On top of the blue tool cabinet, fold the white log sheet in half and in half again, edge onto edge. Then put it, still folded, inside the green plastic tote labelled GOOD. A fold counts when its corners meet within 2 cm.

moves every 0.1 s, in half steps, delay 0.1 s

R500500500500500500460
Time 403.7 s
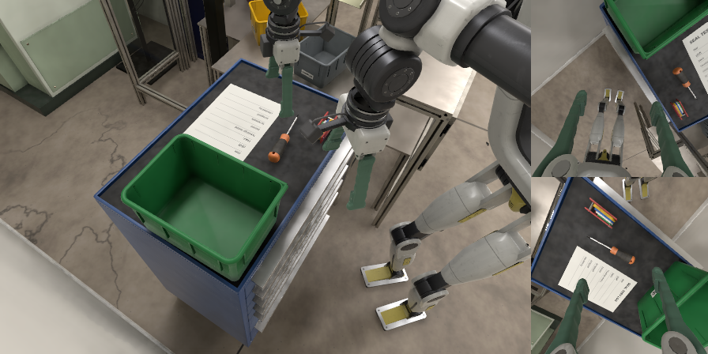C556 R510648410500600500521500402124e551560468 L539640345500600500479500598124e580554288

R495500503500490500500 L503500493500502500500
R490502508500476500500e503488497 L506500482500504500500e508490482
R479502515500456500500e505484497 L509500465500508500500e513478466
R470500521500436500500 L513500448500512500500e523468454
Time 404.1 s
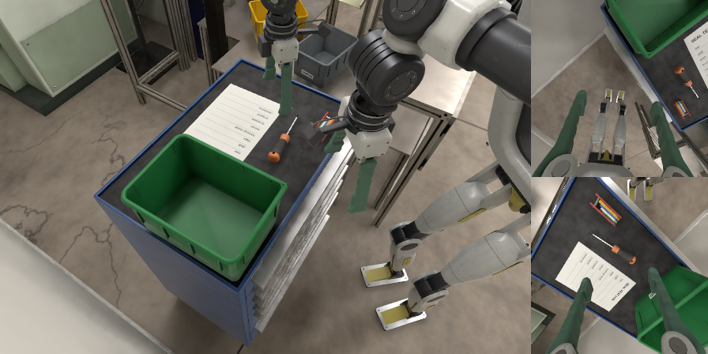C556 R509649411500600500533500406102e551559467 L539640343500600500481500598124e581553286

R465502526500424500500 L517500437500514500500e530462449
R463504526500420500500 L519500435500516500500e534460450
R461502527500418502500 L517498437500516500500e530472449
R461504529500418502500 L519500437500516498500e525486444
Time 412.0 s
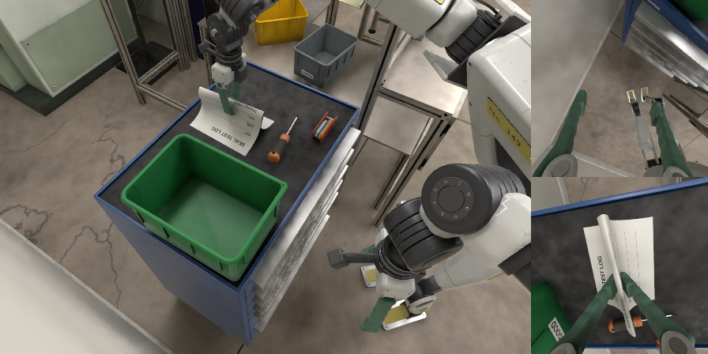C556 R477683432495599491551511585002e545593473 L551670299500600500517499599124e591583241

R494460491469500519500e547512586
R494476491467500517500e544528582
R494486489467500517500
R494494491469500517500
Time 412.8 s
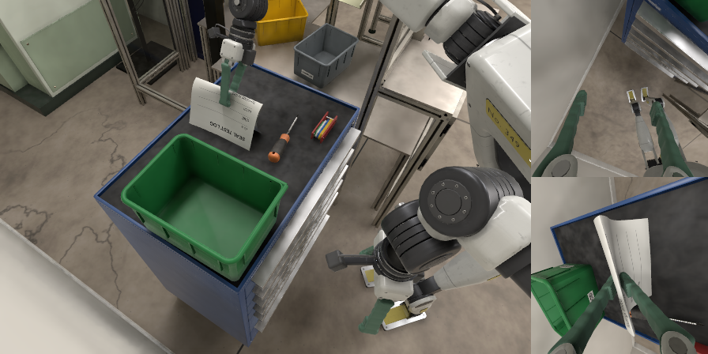C556 R475673428474586457544550574002e560602500 L551670299501600501517499599124e591583241

L500498502
R500502502
hold
hold
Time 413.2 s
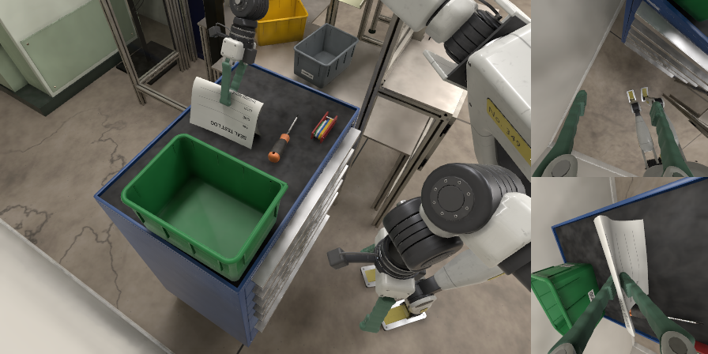C556 R475673428474586456544551574002e560602499 L551670299500600500517500599124e591583241

hold
hold
hold
hold
hold
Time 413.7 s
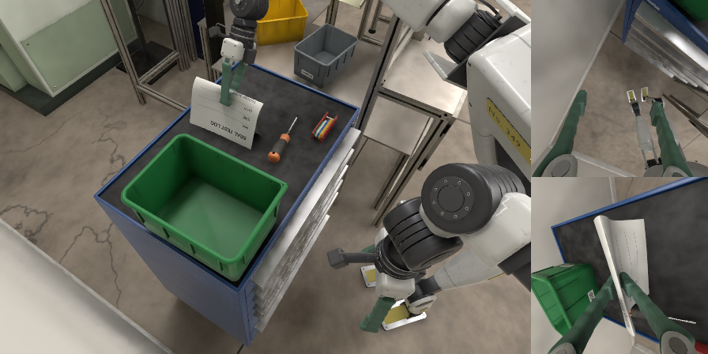C556 R475673428474586456544551574002e559602499 L551670299500600500517500599124e591583241

R500498500502504500500
R498496498505510497500
R494492493509520492500
R492492490512526489500
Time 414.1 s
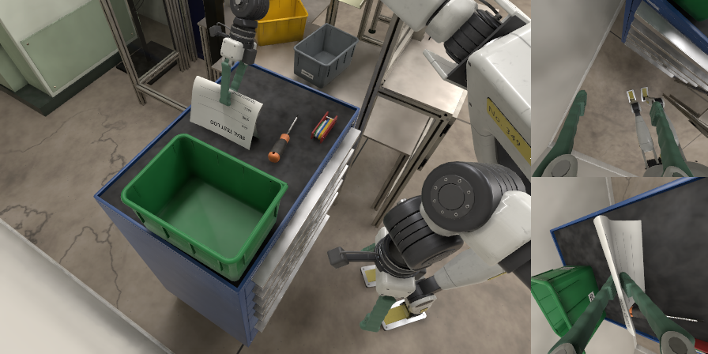C556 R475672428474588460549548573002e559601498 L551670300500600500517500599124e591583241

R491492486514530489500
R493490487515532486500
R492490491514532489500
R492492493512532491500
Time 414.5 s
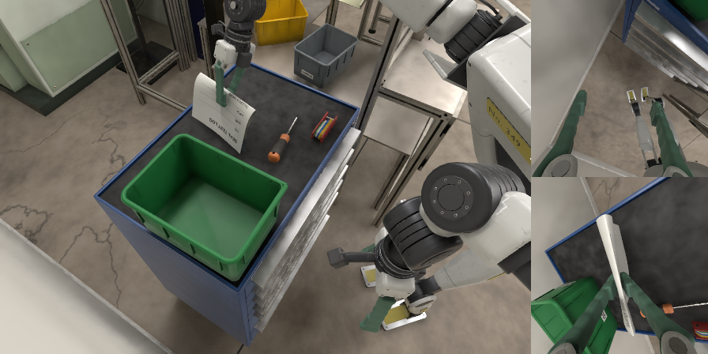C556 R473670425474593474568536564002e553596489 L551670300500600500517500599124e591583241

R493496497507534496500
R494496499502536502500
R495498505501538504500e501492496
R495498505499536506500
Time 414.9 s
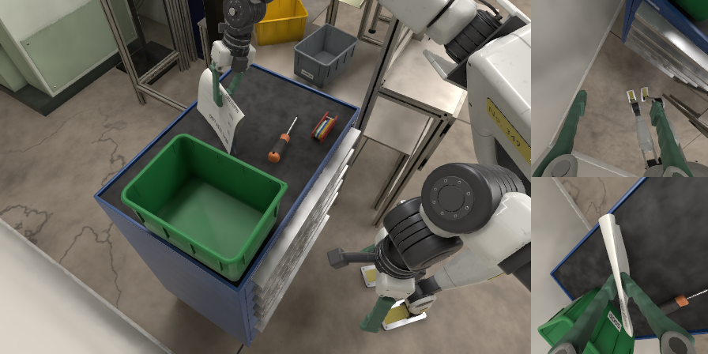C556 R472669425471595485583533545002e550593482 L551670299500600500517500599124e591583241

R495498505500536508500
R495498505500536508500
R495498505497536507500
R495498507497538507500
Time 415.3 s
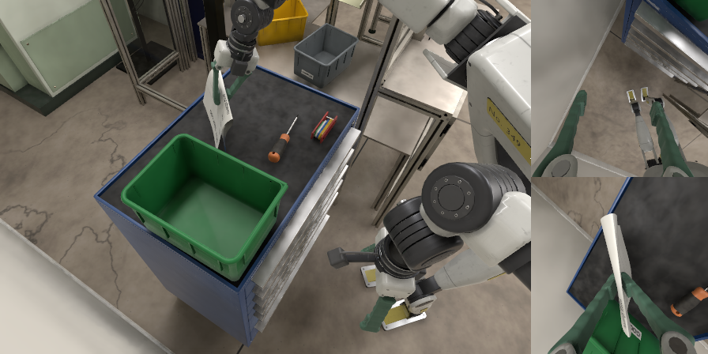C556 R471669426463593494590538522002e550592482 L551670300500600500517500599124e591583241

R495498507500538508500
R497498507500536508500
R497498505500536508500e494490481
R495500507500536508500e497480476
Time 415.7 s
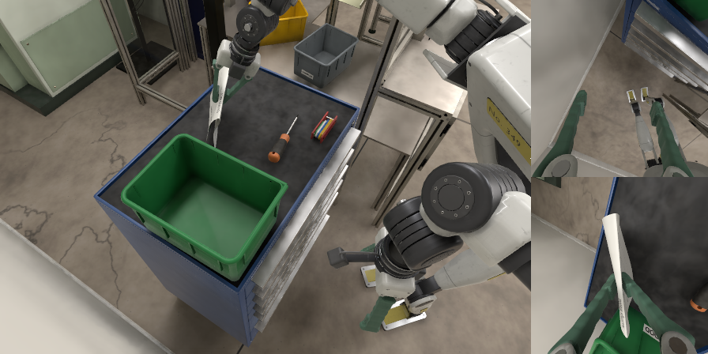C556 R470668427457590503590543496002e549592480 L551670300500600500517500599124e591583241

R493500508501532514500e499474476
R494500510504528520500e497482478
R495502513509524523500
R493506516512522526500
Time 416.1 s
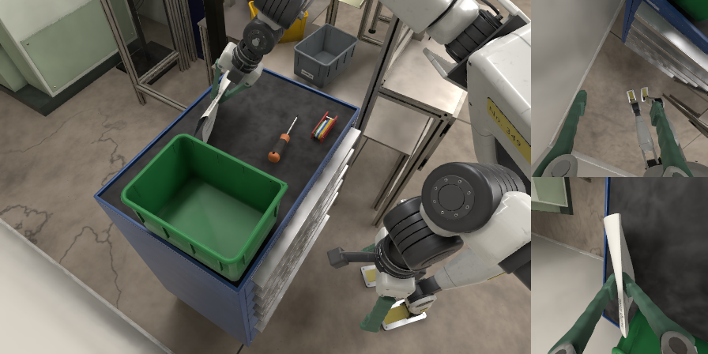C556 R469668429449585515582553477002e548588475 L551670300500600500517500599124e591583241

R491504514512522528500e490488463 L500500500
R493504514513520530500e489480449
R493502514512520528500e486486444
R494500511512520526500e485488440
